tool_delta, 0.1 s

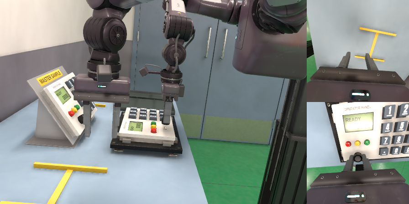R 69 279 810, 0 100 0, -1 0 100, 26. L -93 228 534, 0 100 0, -100 0 -9, 46. Base. Camera 378, 3 27 96, 100 -9 0

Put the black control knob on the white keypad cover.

R500501502500500500474 L500500500 B500500500
